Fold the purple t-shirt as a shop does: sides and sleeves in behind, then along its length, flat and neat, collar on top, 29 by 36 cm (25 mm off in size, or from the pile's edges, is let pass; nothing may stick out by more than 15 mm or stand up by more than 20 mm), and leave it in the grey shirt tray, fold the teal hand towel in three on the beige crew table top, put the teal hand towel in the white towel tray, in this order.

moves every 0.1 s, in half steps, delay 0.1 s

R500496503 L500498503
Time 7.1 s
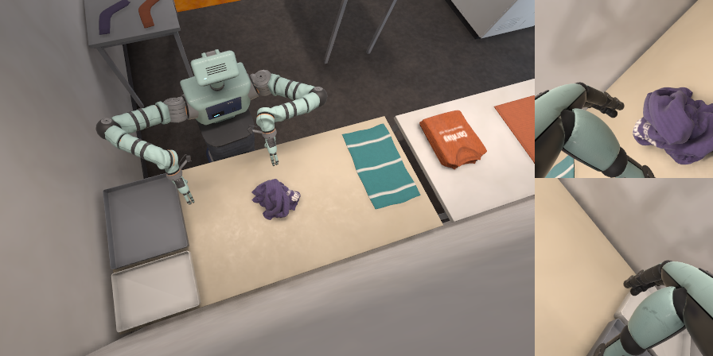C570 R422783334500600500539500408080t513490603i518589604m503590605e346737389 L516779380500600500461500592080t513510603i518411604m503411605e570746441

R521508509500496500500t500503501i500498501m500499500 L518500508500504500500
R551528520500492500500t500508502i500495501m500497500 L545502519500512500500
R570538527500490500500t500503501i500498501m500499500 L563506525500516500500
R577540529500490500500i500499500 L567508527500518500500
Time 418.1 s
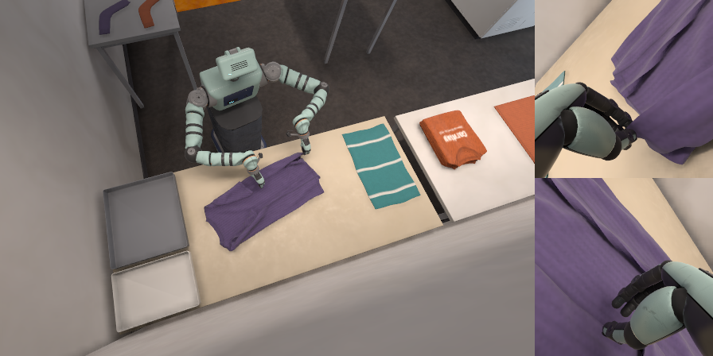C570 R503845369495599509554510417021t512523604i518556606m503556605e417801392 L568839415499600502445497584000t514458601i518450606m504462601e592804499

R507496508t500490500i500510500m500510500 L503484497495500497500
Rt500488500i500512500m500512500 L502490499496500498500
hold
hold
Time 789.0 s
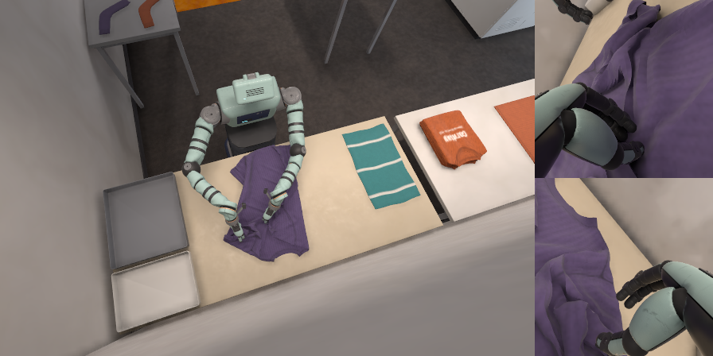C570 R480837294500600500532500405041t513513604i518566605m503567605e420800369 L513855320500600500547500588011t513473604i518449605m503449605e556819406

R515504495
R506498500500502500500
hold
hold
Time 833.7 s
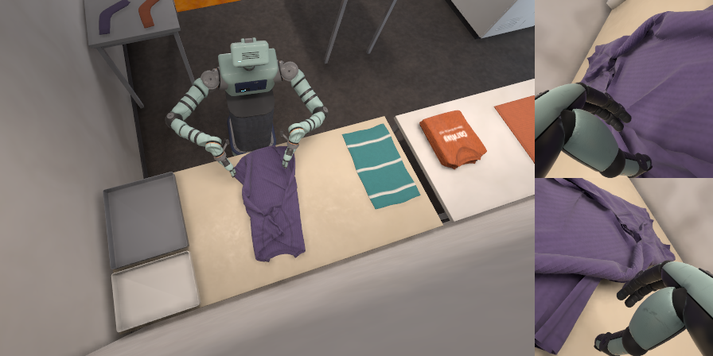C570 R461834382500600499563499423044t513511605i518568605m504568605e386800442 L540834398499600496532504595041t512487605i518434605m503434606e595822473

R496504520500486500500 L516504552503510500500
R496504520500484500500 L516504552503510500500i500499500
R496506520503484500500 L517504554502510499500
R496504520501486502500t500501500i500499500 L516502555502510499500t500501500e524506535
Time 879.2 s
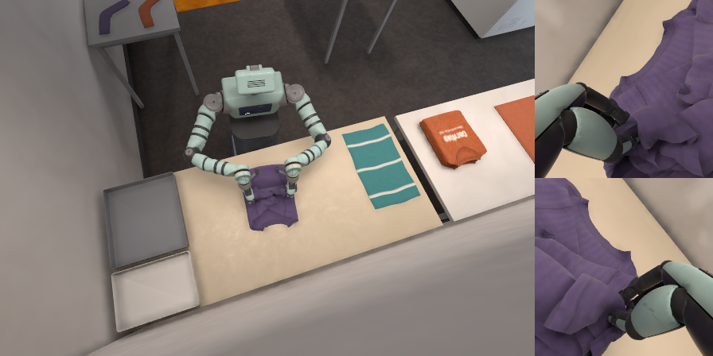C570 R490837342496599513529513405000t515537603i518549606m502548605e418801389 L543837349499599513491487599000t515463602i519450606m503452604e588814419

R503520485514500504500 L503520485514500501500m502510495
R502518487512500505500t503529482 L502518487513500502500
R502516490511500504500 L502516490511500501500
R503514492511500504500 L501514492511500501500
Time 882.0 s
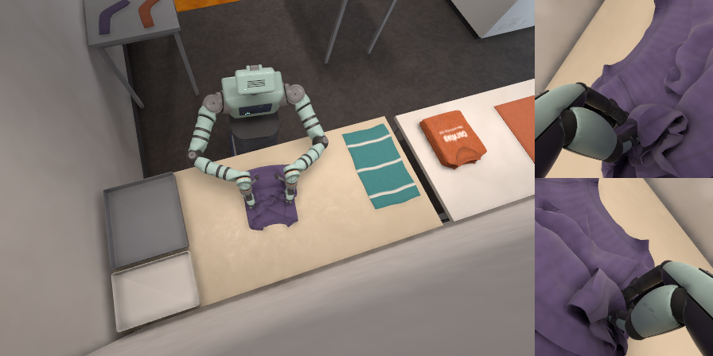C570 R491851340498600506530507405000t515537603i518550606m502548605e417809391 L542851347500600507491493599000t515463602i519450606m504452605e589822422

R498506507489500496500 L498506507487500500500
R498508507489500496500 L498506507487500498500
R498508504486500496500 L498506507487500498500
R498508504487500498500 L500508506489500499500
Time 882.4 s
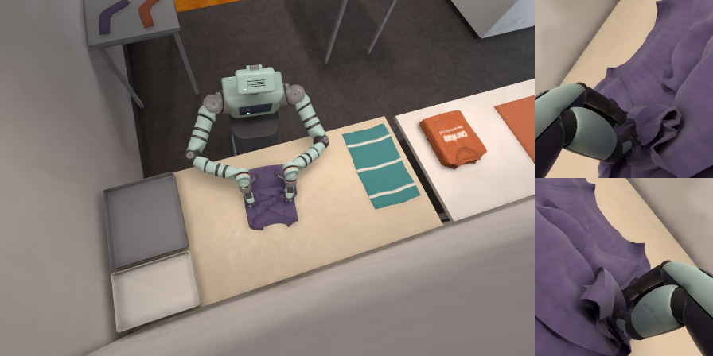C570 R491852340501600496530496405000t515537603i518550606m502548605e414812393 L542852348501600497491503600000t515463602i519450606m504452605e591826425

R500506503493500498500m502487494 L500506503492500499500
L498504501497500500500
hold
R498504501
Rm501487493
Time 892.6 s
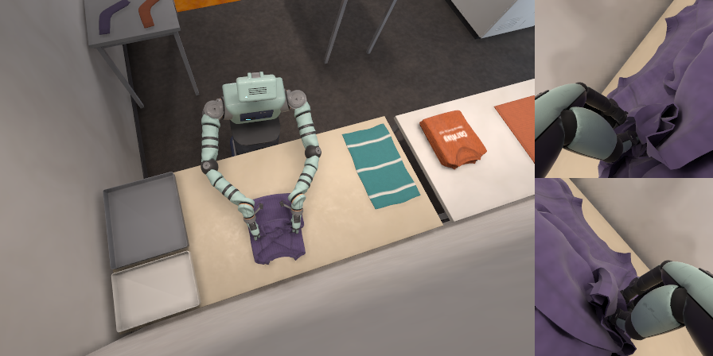C570 R499850295506598481529480406000t515537603i518550606m502548606e437811378 L550850303502598480491520598000t516463602i519449606m504452605e577818404

R498472513 L498472513
R497470515503500500500 L497470515503500500500
R499470517 L497472518
R499472517e496484498 L497472518
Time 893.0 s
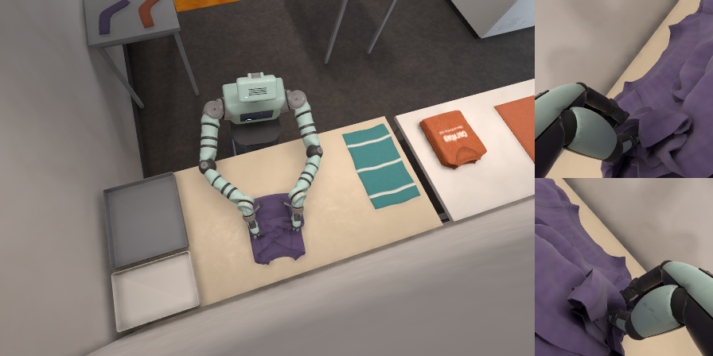C570 R498844298506598482529482406000t515537603i518550606m502548606e434809378 L550844306502598482491518598000t516463602i519449606m504452605e579816404

R497472518503500500500 L497472518503500500500
R495468522504500502500 L497468521506500500500
R497468524505500503500 L497468524506500500500
R495464525505500503500 L497466527506500500500e510484499
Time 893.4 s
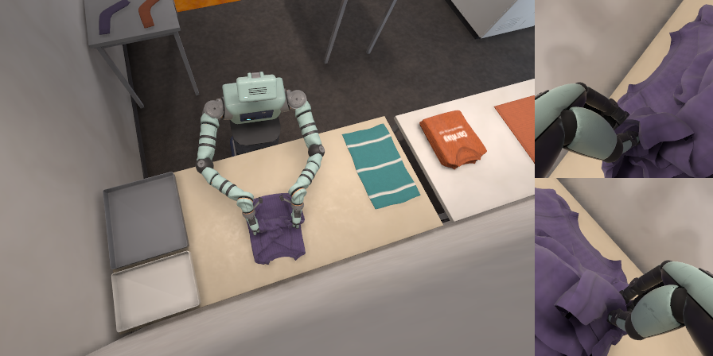C570 R498838301504599485529484406000t515537603i518550606m502548606e431805378 L549839310501599484491516598000t516463602i519449606m504452605e581815405

R495464531506500500500 L495462531506500500500
R495462534506500500500 L493462535506500500500
R493462535507500502500 L494462536506500500500
R493466538 L494466539506500500500
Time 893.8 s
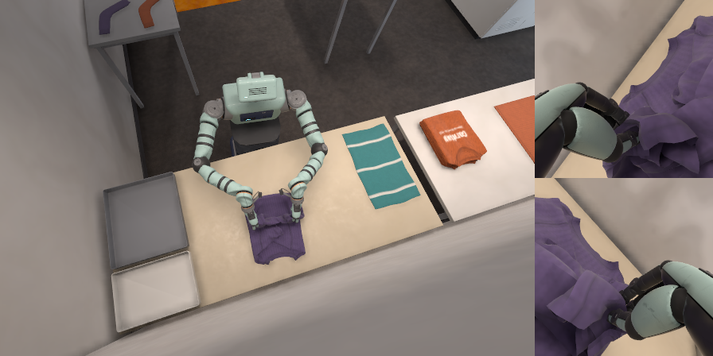C570 R496831308503599489529488405000t515537603i518550606m502548606e427801378 L548831317501599488491512599000t516463602i519449606m504452605e585812405

R494470539504500502500 L493470541506500500500
R494474539507500502500 L494474539506500500500
R494478539507500502500 L494476539506500500500
R493482538507500502500 L493482541508500501500
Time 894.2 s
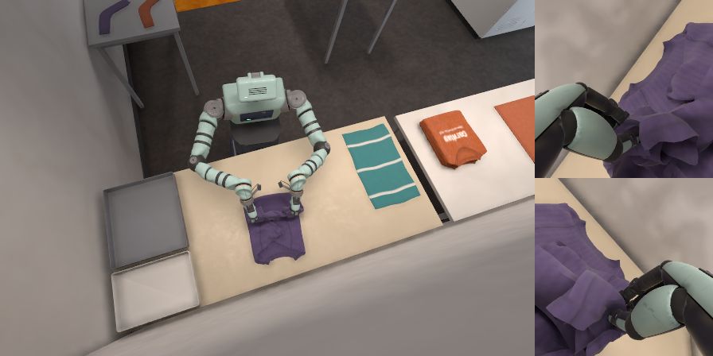C570 R495825318502600493530493405000t515537603i518550606m502548606e423798378 L546825327501600492491508599000t516463602i519449606m504452605e588811407

R494484539507500502500 L493486541508500501500
R494486539 L493486541506500500500
R493488541506500500500 L492488543506500500500
R492490543507500502500 L492488543506500500500
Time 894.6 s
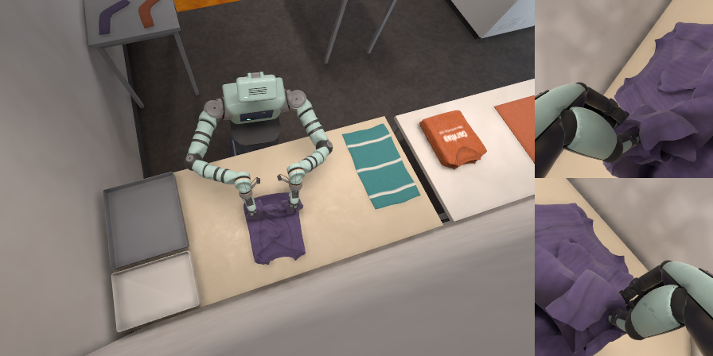C570 R493823326501600497530497405000t515537603i518550606m502548606e419796379 L544823336500600497491503600000t516463602i519449606m504452605e591810408

R494490542507500502500 L494490545506500500500
R492490543507500502500 L492490546508500501500
R494492545505500503500 L491492547508500501500
R492494546505500503500 L492494549506500500500
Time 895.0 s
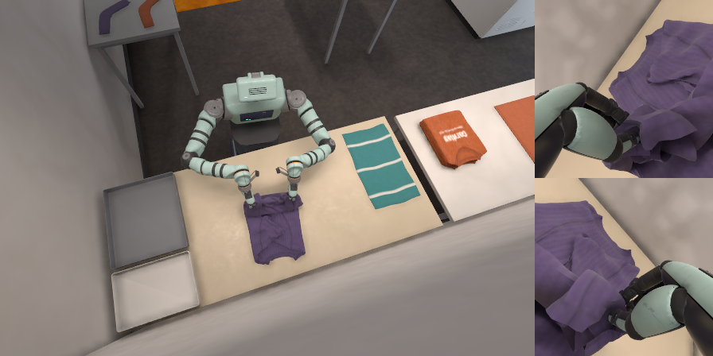C570 R491822336499600501530501404000t515537603i518550606m502548606e415793381 L542822346500600501491499600000t516463602i519449606m504452605e595808410

R492494543507500502500 L492494546506500500500
R497494527 L495496528
L498496510503500500500
R500498503 L500498503
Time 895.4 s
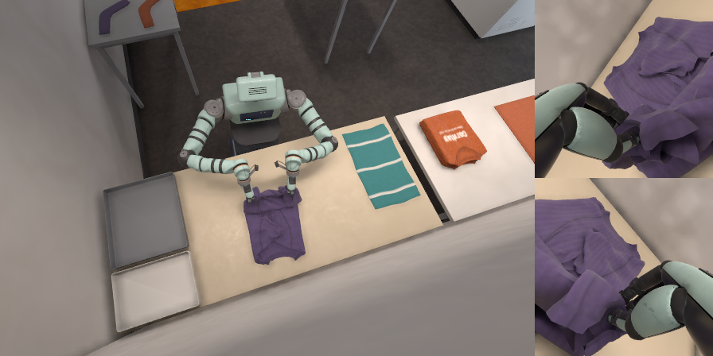C570 R491821341499600503530503405000t515537603i518550606m502548606e413791381 L542821351500600503491497600000t516463602i519449606m504452605e597806411

hold
hold
hold
B499500500
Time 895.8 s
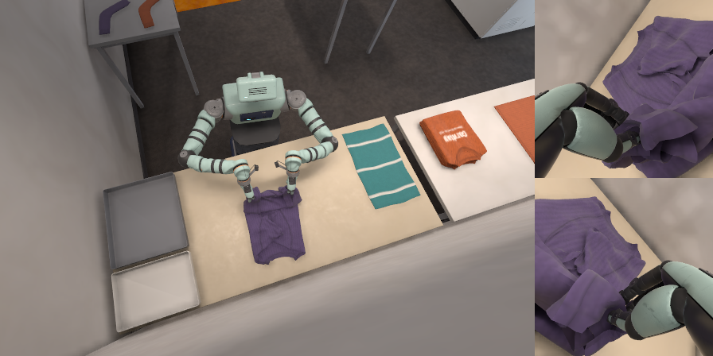C570 R491821341499600503530504405000t515537603i518550606m502548606e413791381 L542821351500600503491497600000t516463602i519449606m504452605e597806411

B490500500
B475500500
B461500500
B452500500
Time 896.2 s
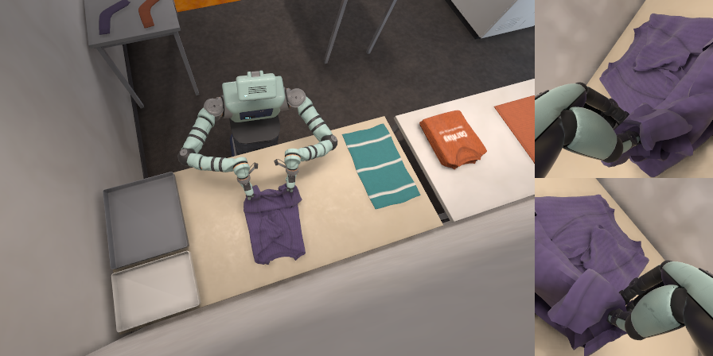C570 R489822350499600504530504405000t515537603i518550606m502548606e411791391 L540822360500600504491496600000t516463602i519449606m504452605e596805421

B449500500
B454500500
B465500500
B481500500
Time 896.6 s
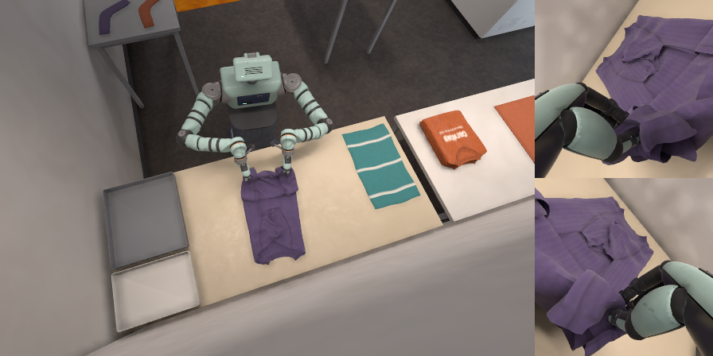C570 R485820371499600503530503405000t515537603i518550606m502548606e408791411 L536821382500600503491497600000t516463602i519449606m504452605e591806440

hold
hold
hold
hold
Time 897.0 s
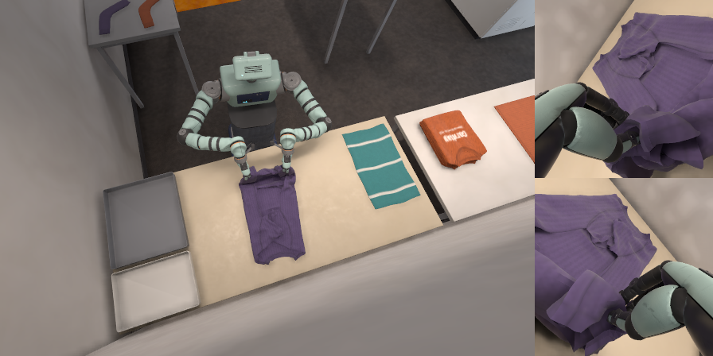C570 R485822370499600504530504405000t515537603i518550606m502548606e408791412 L536822380500600504491496600000t516463602i519449606m504452605e591806442

hold
hold
hold
hold
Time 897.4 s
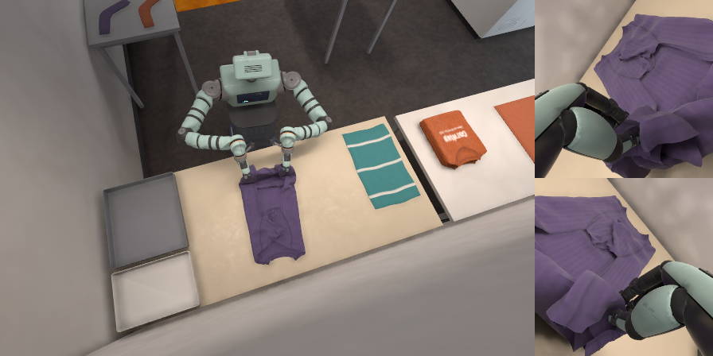C570 R485821371499600503530504405000t515537603i518550606m502548606e408791412 L536822382500600504491496600000t516463602i519449606m504452605e591806442

hold
hold
hold
hold
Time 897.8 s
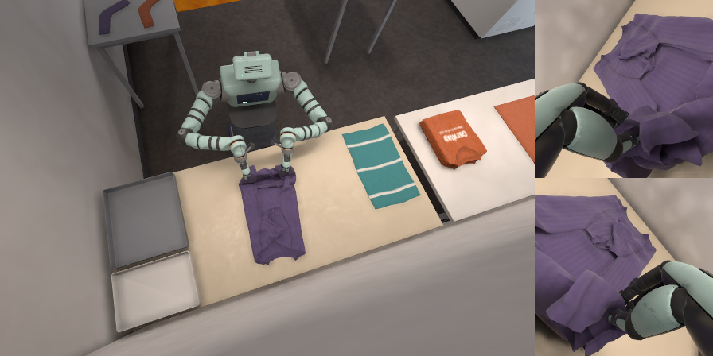C570 R485821371499600503530503405000t515537603i518550606m502548606e408791412 L536821382500600503491497600000t516463602i519449606m504452605e591806442

hold
hold
hold
R497508521503500500500 L497508524503500500500
R493518541506500500500 L492518543506500500500
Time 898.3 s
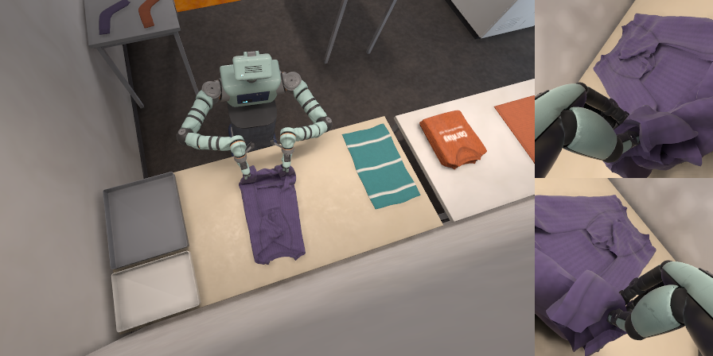C570 R485822372499600504530504405000t515537603i518550606m502548606e407791412 L536822382500600504491496600000t516463602i519449606m504452605e592806442

R492520546507500502500 L492518549507500499500
R492518543508500503500 L492518546508500501500
R494518539508500503500 L492518543508500501500
R494520536507500502500 L494518539508500501500
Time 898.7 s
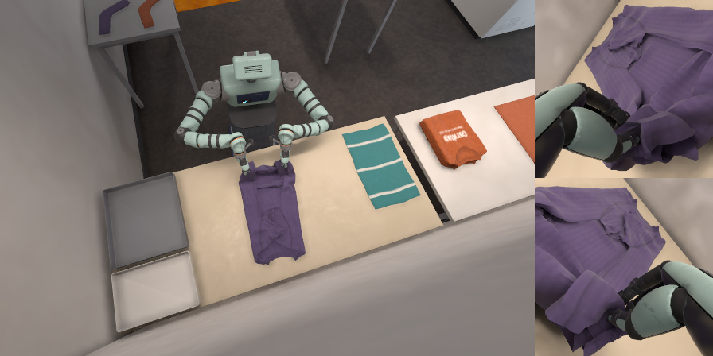C570 R483827381497600509530509405000t515537603i518550606m502548606e404792413 L534827392500600509491491599000t516463602i519449606m504452605e595806445

R493520535507500502500 L494518536508500501500
R493518532507500502500 L493516535507500502500e504512505
R495516528507500502500 L493516529507500502500
R498516525508500501500 L495516525508500501500
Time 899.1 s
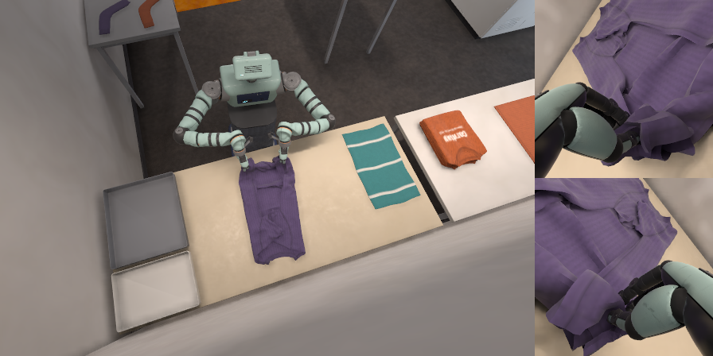C570 R482832389496599514529515406000t515537603i518550606m502548605e403792414 L533832401499599515491485598000t516463602i519449606m504452605e597807446

R497514524507500502500 L497516524508500501500
R495514522507500502500 L497514524507500499500
R497514518507500502500 L495514522507500499500
R497514518507500502500 L496514520507500502500
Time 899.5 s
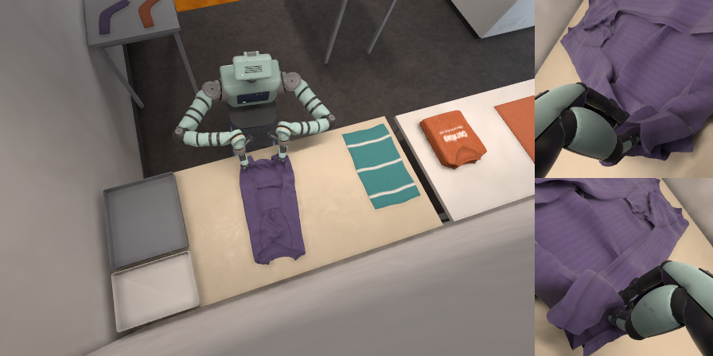C570 R481836394494598520529520406000t515537603i518550606m502548605e402793414 L532836406499598520491479597000t516463602i519449606m504452605e598807447

R497514518507500502500 L497514515507500502500
R497514515507500502500 L499512514508500501500
R499514511507500502500 L498512513508500501500
R499510508507500502500 L496512511506500500500
